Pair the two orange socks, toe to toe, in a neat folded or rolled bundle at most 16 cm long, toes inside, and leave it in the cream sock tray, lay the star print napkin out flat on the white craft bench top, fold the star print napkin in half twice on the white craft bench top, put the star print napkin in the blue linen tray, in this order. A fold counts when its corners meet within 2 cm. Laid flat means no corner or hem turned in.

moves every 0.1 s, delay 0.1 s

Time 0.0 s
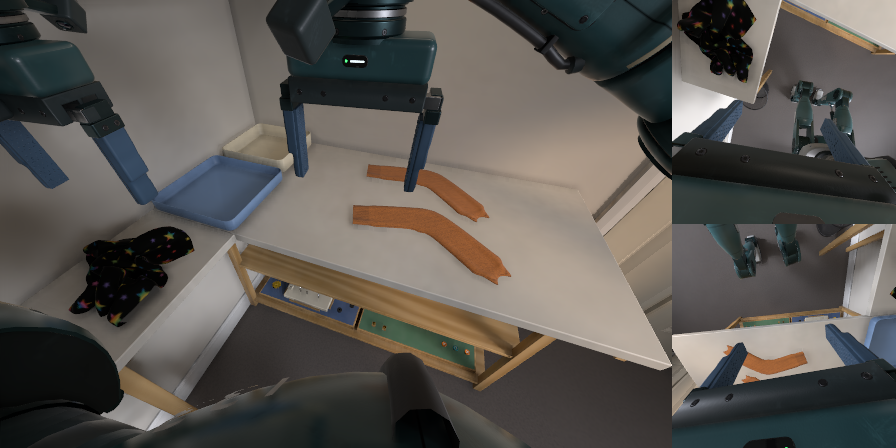C543 R505537311499600500403499524110e571513294 L437537307500600500597500477110e381493257 E514544

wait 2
B502500499
B505499499
B508498498
B509498498
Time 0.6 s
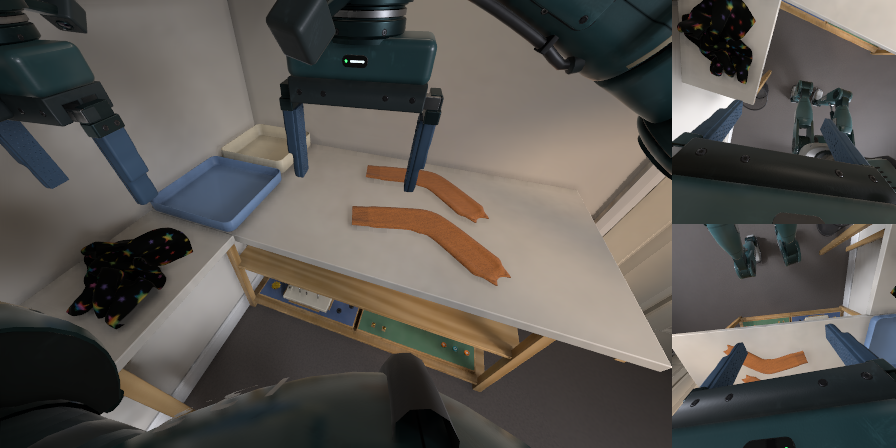C543 R505537311499600500403499523110e571513294 L437537307500600500597500477110e381493256 E514544

B509498497
B509498497
B508499497
B507499498
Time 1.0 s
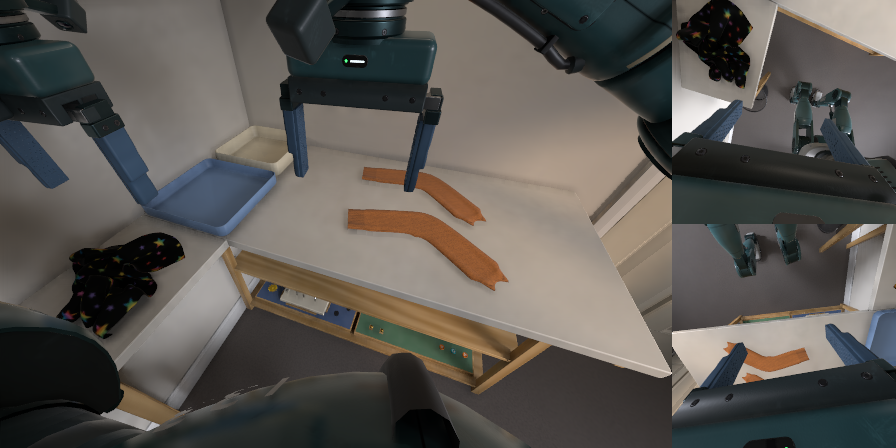C543 R505537311499600500403499523110e571513294 L437537307500600500597500477110e381493256 E514544

B506499499
hold
hold
hold
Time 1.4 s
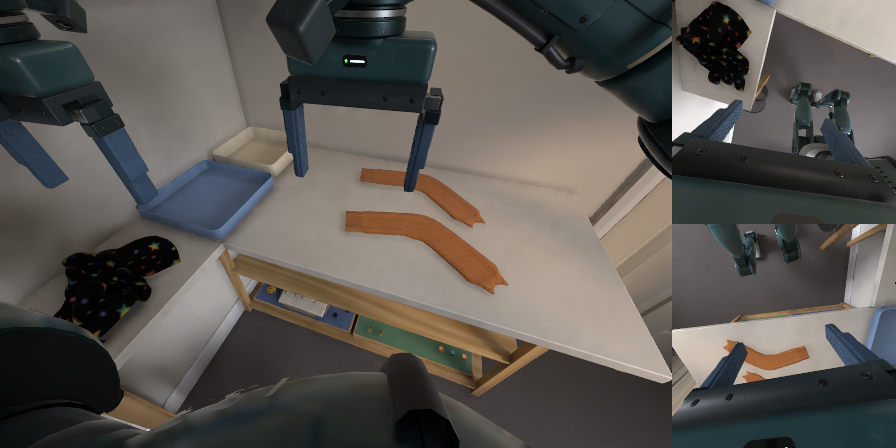C543 R505537311499600500403499523110e571513294 L437537307500600500597500477110e381493257 E514544

hold
hold
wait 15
R512509501500505500460e516497495
R524519503500511500460e532494490
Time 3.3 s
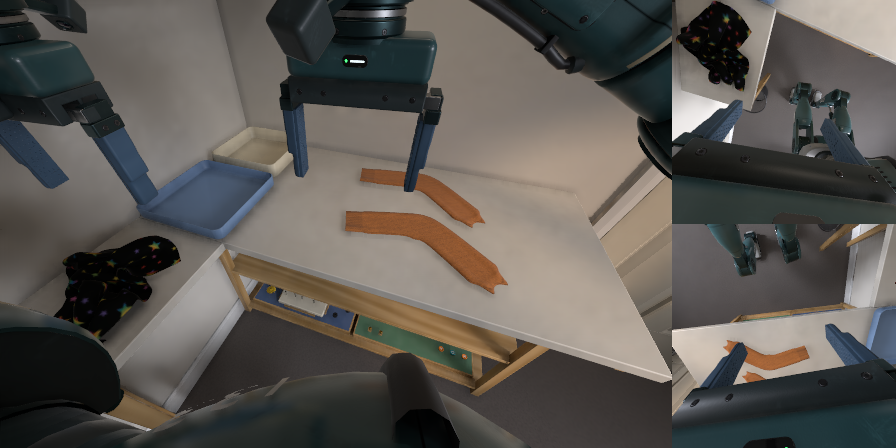C543 R505537311499600500403499523110e571513294 L437537307500600500597500477110e381493257 E514544

R531524504500514500460e537492486
R531525504500514500460e535491484
R531525504500515500460e533491483
R532526504500515500461e531498484
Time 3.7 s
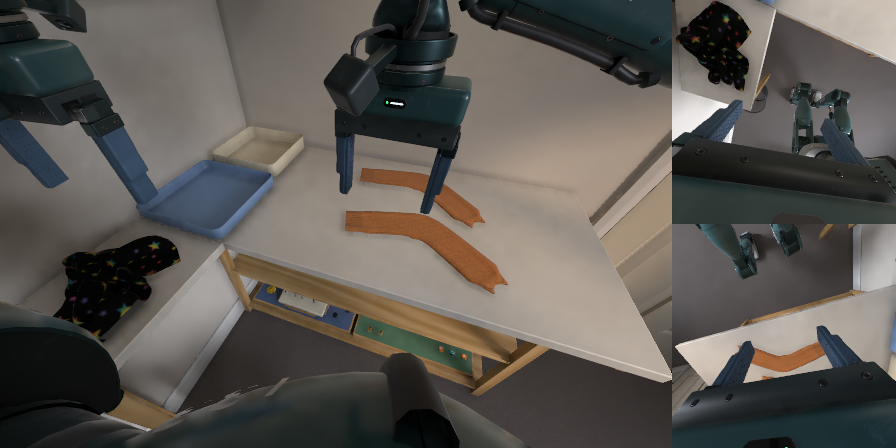C543 R517546312500600500409499541083e585510289 L437537307500600500597500477110e381493257 E514544

R533527504500516500500
R534528505500516500500
R534527505500515500500
R535527504500515500500
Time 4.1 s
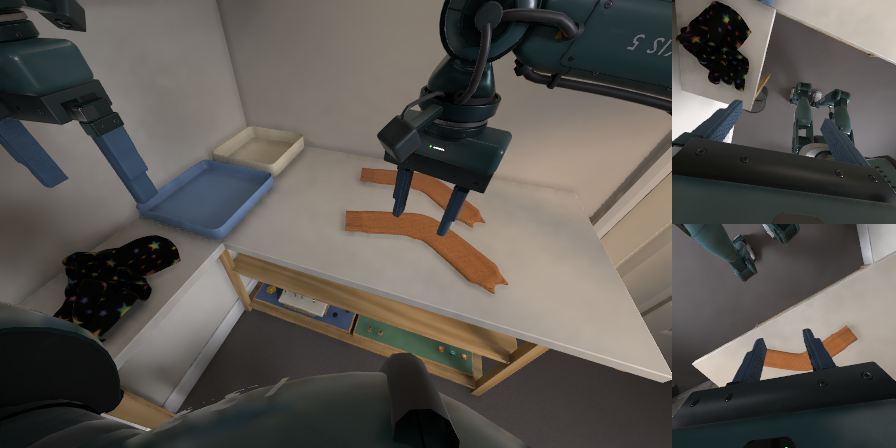C543 R531557314499600501421499561047e598512283 L437537307500600500597500477110e381493257 E514544

R534527504500515500500
R531525504500514500500
R529524504500514500500e518510486
R526521503500512500500
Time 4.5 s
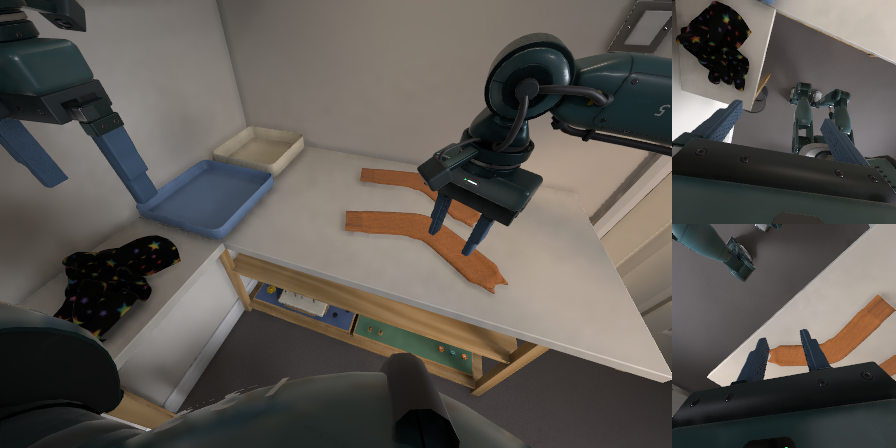C543 R545569316499600501436499576044e609519277 L437537307500600500597500477110e381493257 E514544

R515513502500507500500
R505505501500503499500
R500500501
R500499500500500500500
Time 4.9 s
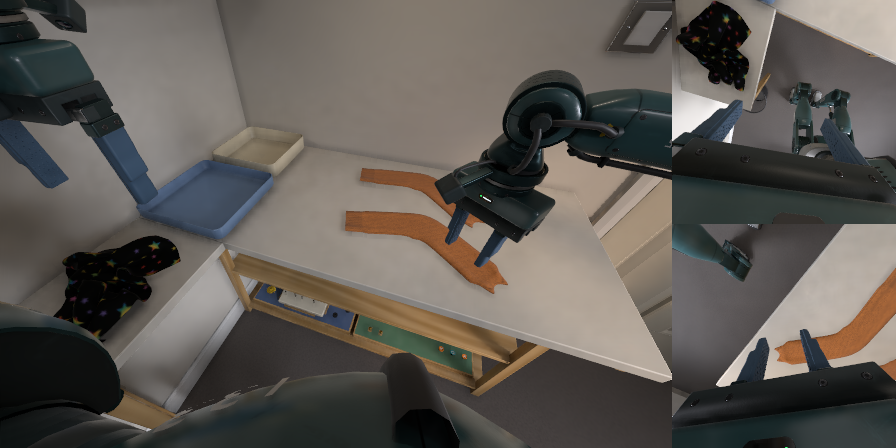C543 R552575316500600501445499584044e613522273 L437537307500600500597500477110e381493257 E514544

hold
L499500501
L497502502500498498500
L494504503500496497500
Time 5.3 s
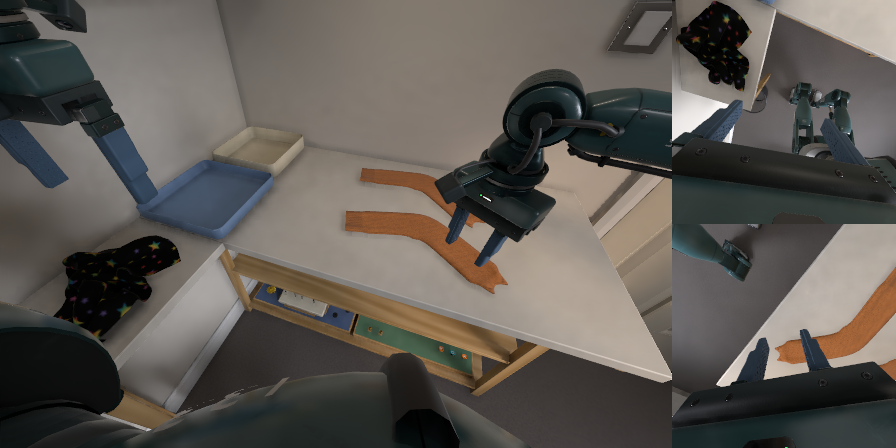C543 R552575316500600501445499584044e613522273 L436537307500600500597500477110e381493257 E514544

L491506505500494495500
L487510508500492493500
L496502501500500500500
hold
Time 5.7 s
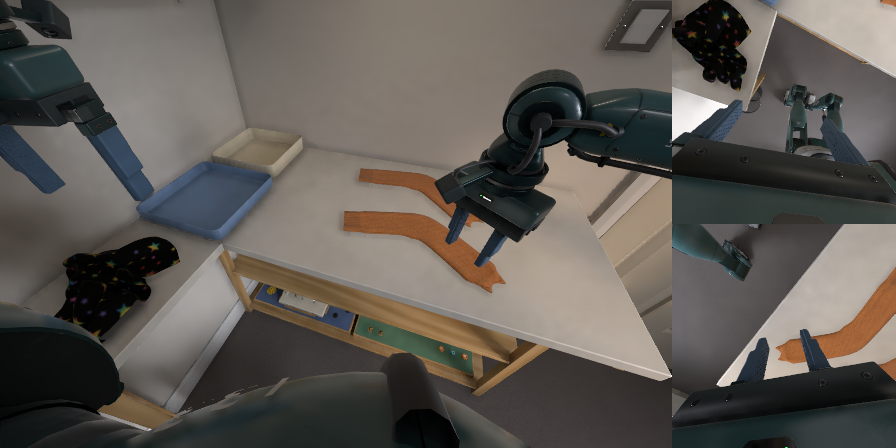C543 R552575317499600501445499584044e611522274 L433538308504600501598496483110e376498257 E514544

L496501501500501501500
hold
L497500503
L497502502
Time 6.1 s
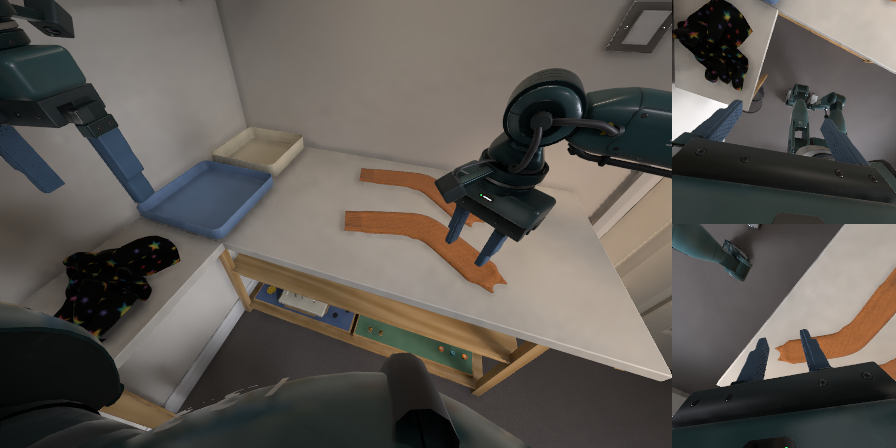C543 R552574317499600501445499584044e612522274 L434538308503600501598498482110e378497257 E514544

Le504493495
Le507488491
Le499502501
hold
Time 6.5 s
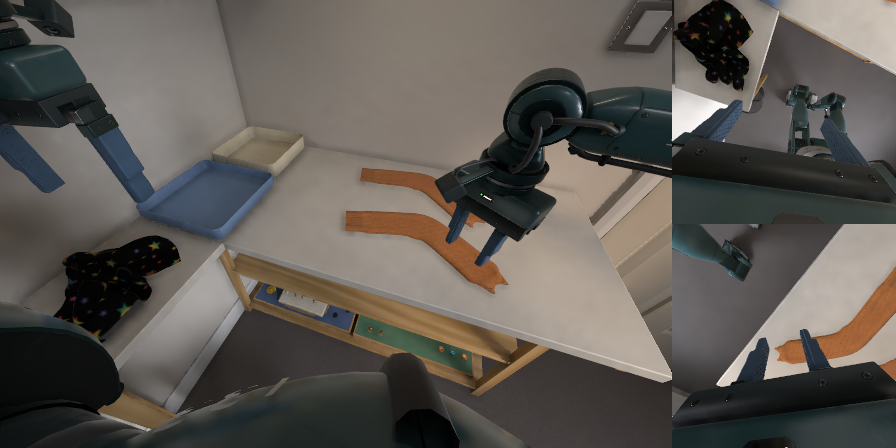C543 R552574316500600501445499584044e613522273 L434538307503600501598497482110e380494254 E514544

E501499
E515488
E543467
E578440
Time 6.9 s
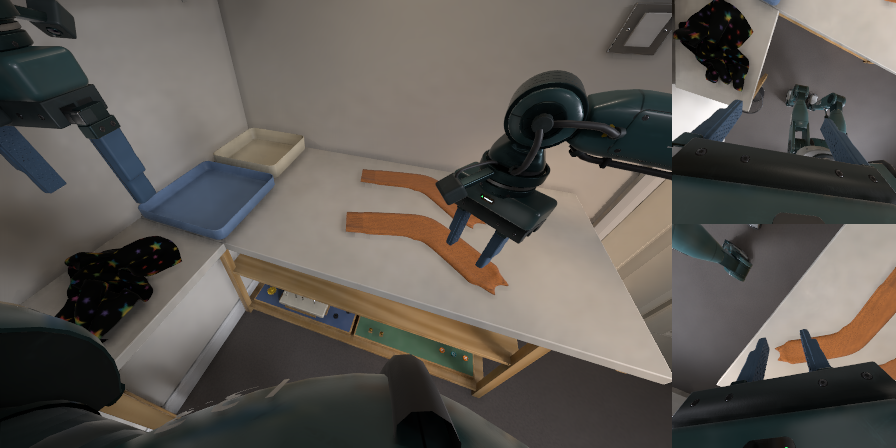C543 R553575316499600501446499584044e613522272 L435538308502600501598498481110e379496257 E514543

E609417
E628402
E631400
E618410
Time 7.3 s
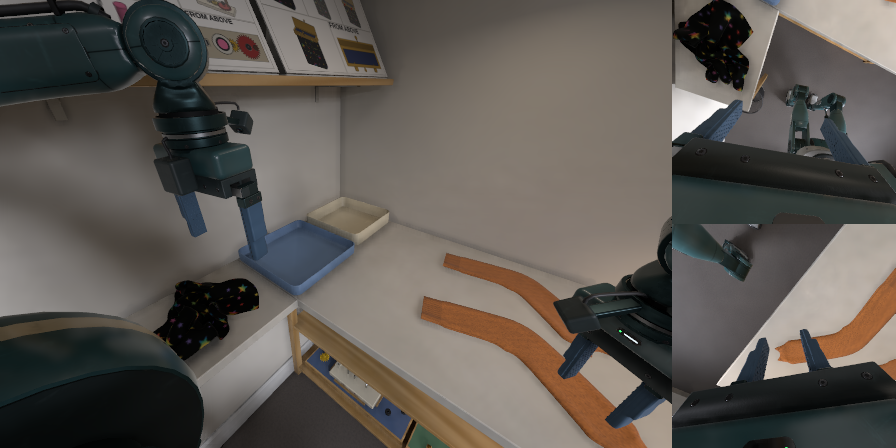C525 R582581286500600501483499598044e621529222 L470545324503600500583498445110e399503298 E537526

E588432
E552460
hold
hold
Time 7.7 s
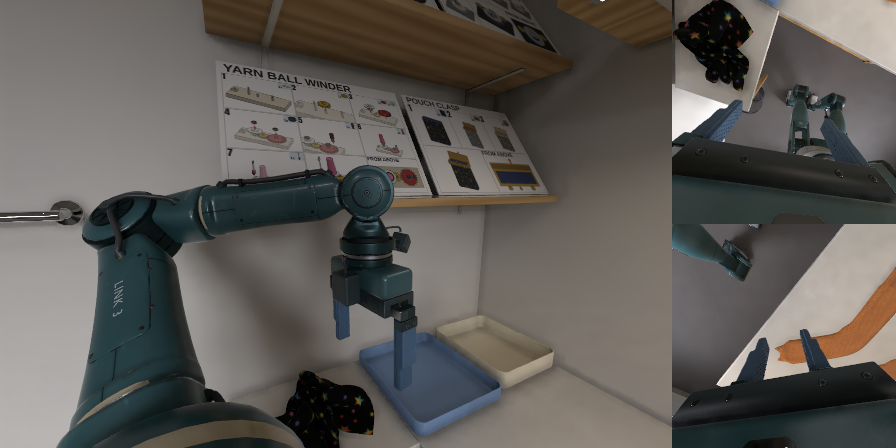C507 R599589245500600501525499597044e608537171 L513553326503600499553498415110e438511333 E561507

hold
hold
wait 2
B500499500
B499495500
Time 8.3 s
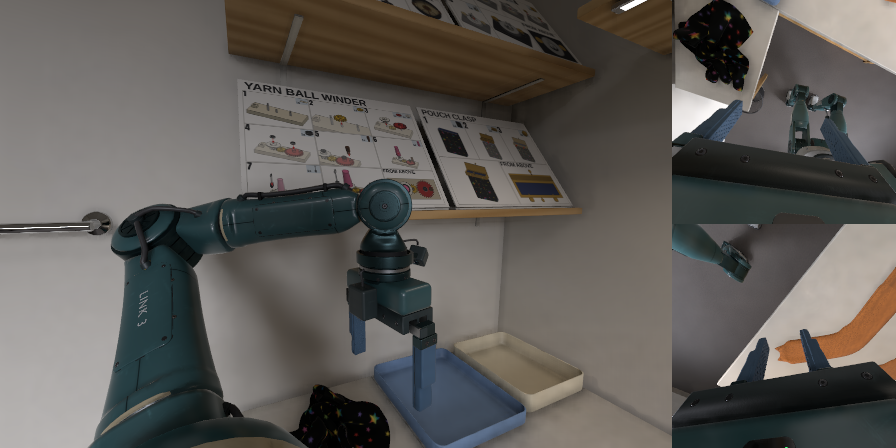C505 R600590242500600501528499596044e606537168 L516554326503600499550498413110e441512335 E563506

B499488500
B498480500
B498474500
L500499498 B497470500
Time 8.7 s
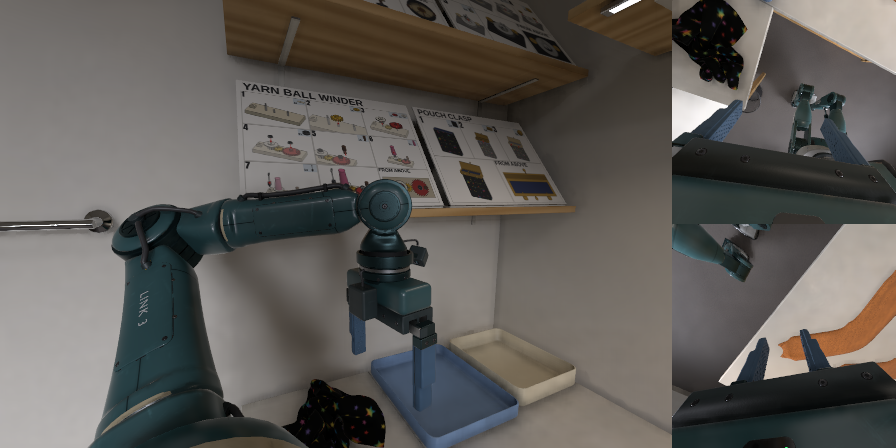C506 R600590242500600501528499596044e606537168 L516554326502600498550497413110e441512335 E563506

B497467500
B497467500
B497469500
B497473500
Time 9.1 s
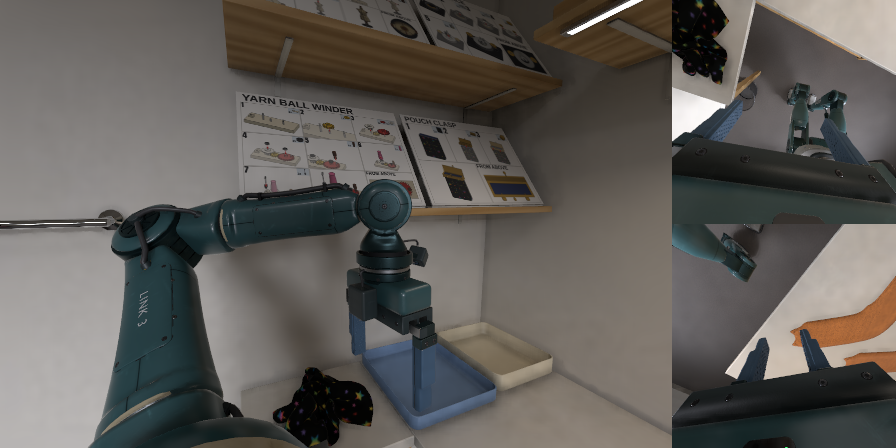C505 R600590242500600501528499596044e606537169 L516554326502600498550497413110e441512336 E563506

B498479500
B499486500
hold
hold
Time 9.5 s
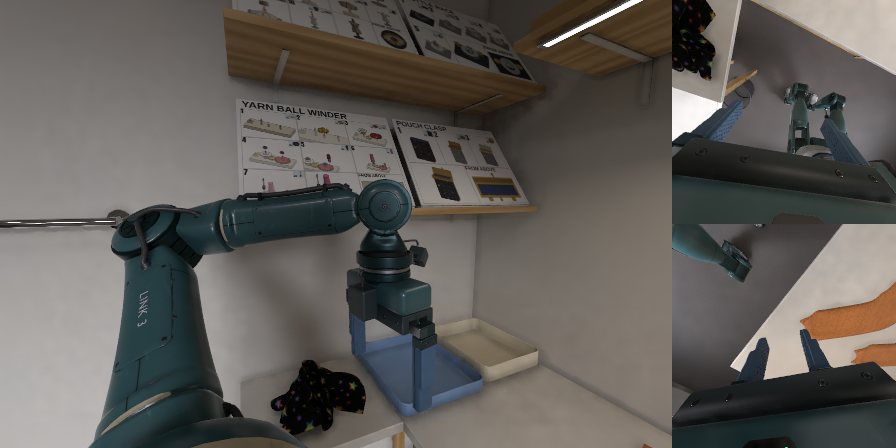C505 R600590242500600501528499596044e606537168 L516554326502600499550497413110e441512335 E563506

hold
hold
hold
hold
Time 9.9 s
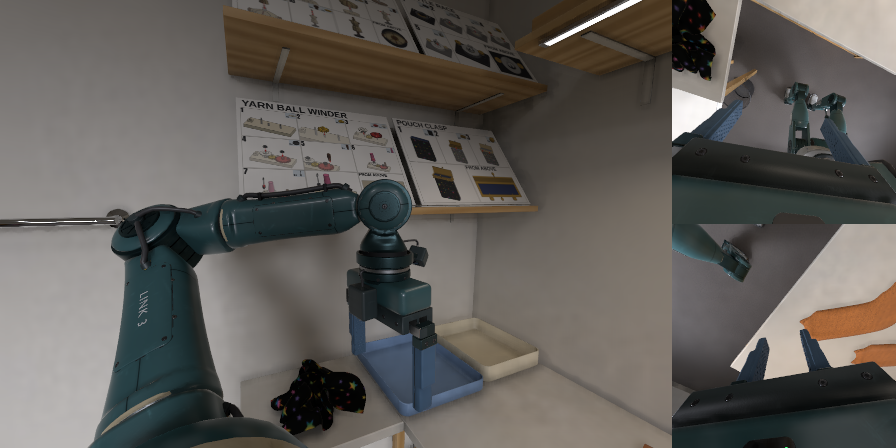C506 R600590242500600501528499596044e606537167 L516554326502600498550497413110e441512334 E563506

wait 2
L500501501499499500500
L500502504498498499500
L499504508497496497500
L499507510496494496500
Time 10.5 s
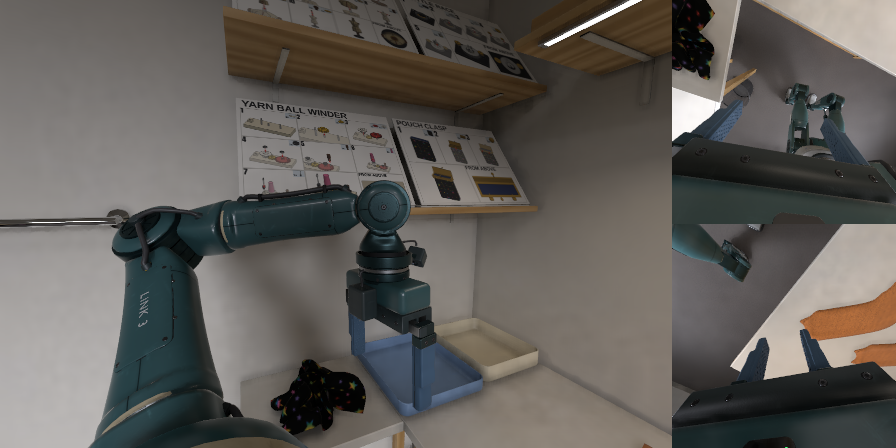C505 R600590242500600501528499596044e606537167 L516554326503600497551496414110e441513335 E563506

L501511512495492496500e494525510
L503514513494492496500
L505517513492492496500e498535515
L508520512491492496500e502540517
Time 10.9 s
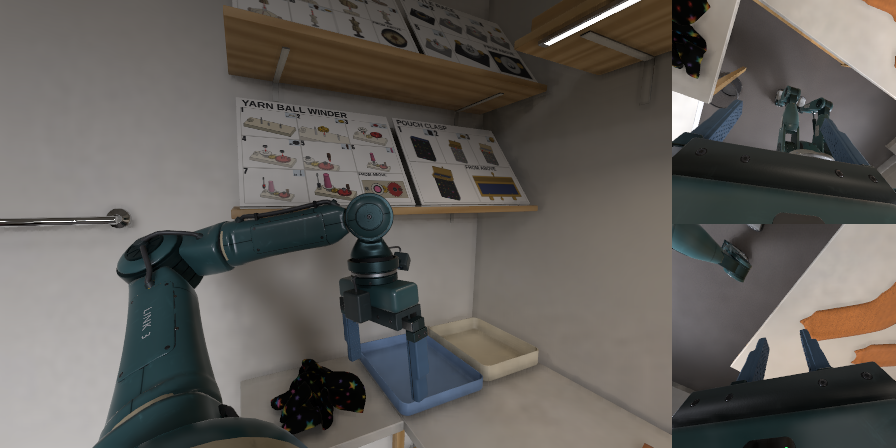C506 R600589242500600501528499596044e606537167 L517558331510599490559486421110e438522338 E563506

L512524509491492497500e508543518
L518527506491494498500e515543519
L523528501491496499500e522542519
L529528496492498500500e530539518
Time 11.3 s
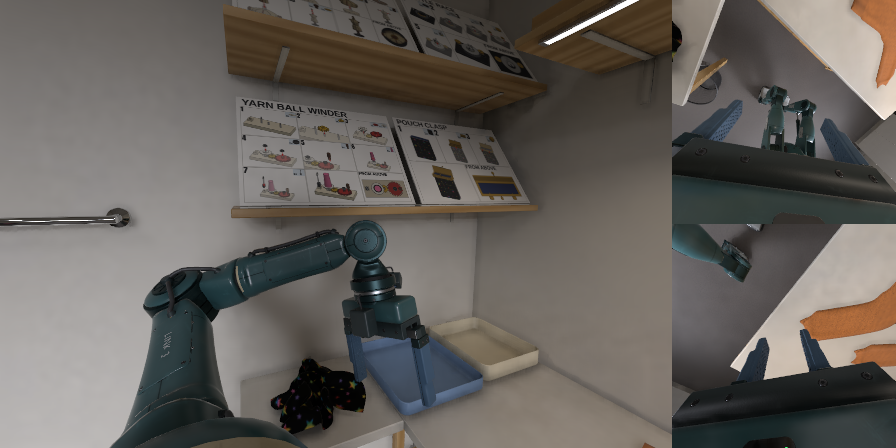C506 R600589242500600501528499596044e606537167 L522568335516596478566473430110e442540346 E563506

Re499498500 L533527491495499501500e537535516
L536525485497501502500e543528514
L540522480499503504500e552523514
L540520478502505505500e554514510
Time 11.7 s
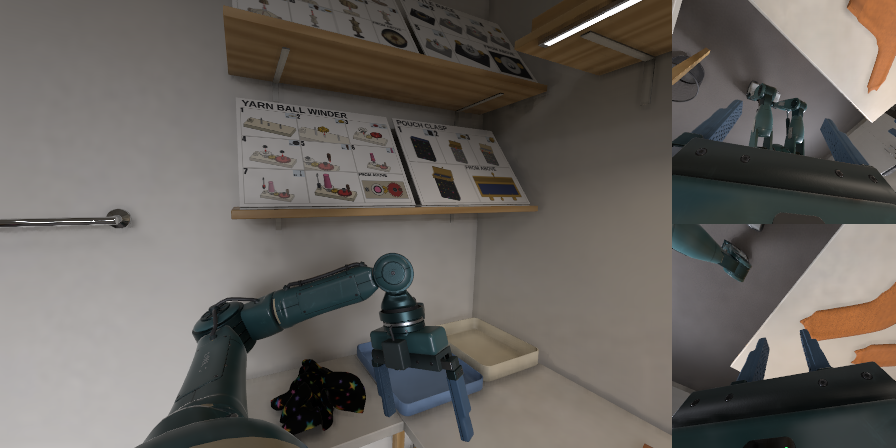C506 R600590242500600501528499596044e606536167 L535580332515594470568468434110e457556353 E563506

L537515478505505504500e552507506
L534512477507505504500e549499503
L531510478509505504500e547494500
L527507480510505503500e544490497
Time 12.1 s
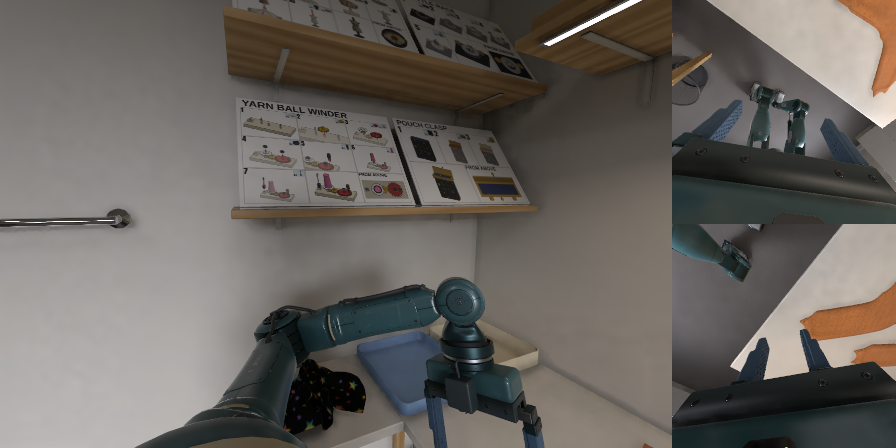C506 R600590242500600501528499596044e606536167 L549586323507596473565475428110e480559356 E563506

L523505483511504502500e537488496
L519503487511503502500e532487495
L516502490510503501500
L513501492508502501500e522489495
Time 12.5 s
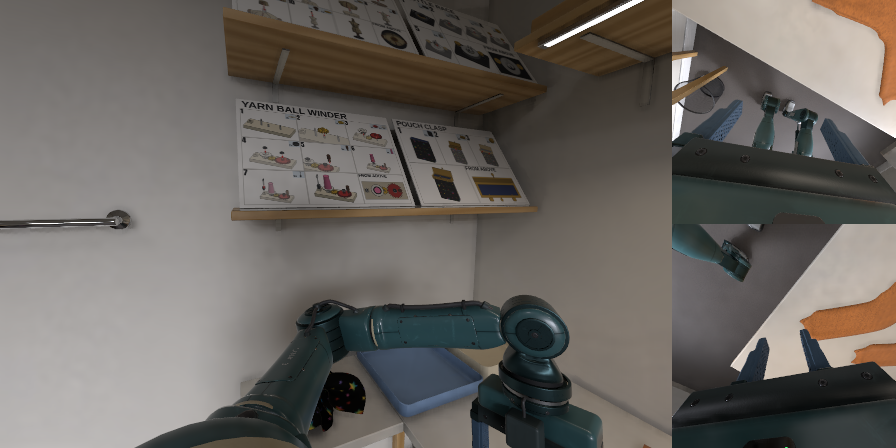C506 R600590242500600501528499596044e606537167 L561590315501599490561492421110e497555354 E563506

L509500495506502500500
L505500497504501500500
hold
L501500500
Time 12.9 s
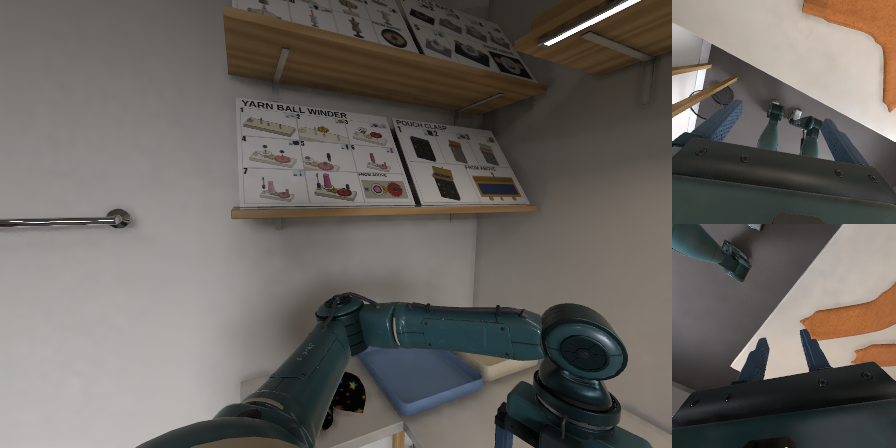C505 R600590242500600501528499596044e606536167 L565589312500600500559500419110e504551352 E563506

hold
hold
hold
E489508
E465525
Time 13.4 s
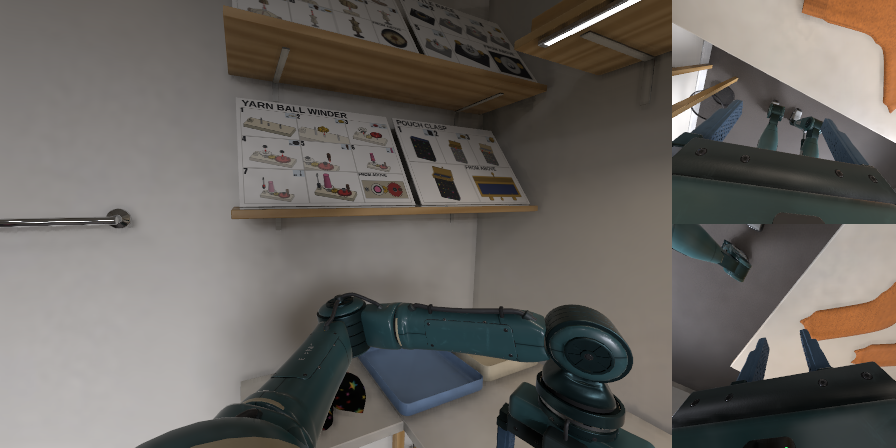C506 R600590242500600501528499596044e606536167 L566589312500600500559500419110e504551352 E563506

E433549
E399573
E373593
E358604
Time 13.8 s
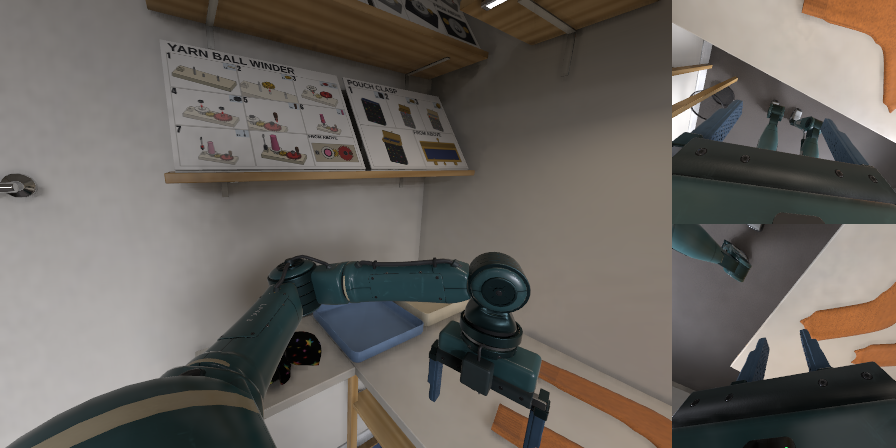C512 R595587258500600501512499599044e614533186 L550586322500600500571500430110e483548351 E553513

E355606
E366597
E389581
E423556
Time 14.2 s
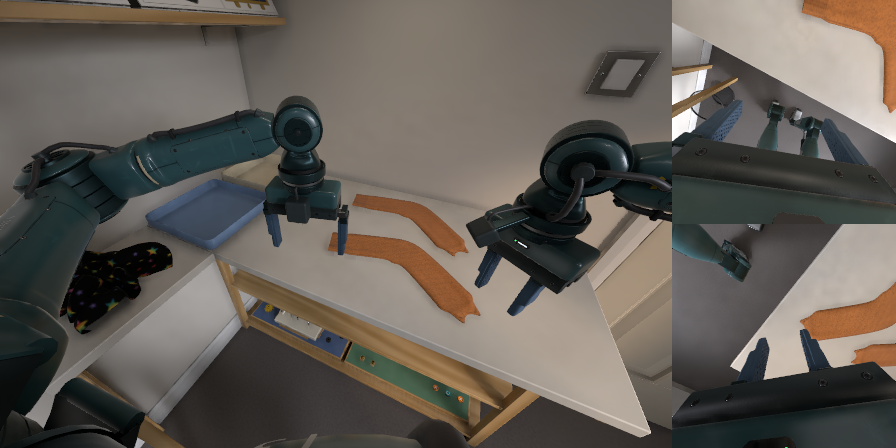C540 R555575314500600501448499585044e615522269 L480575336500600500599500489110e409537318 E515540

hold
hold
hold
hold
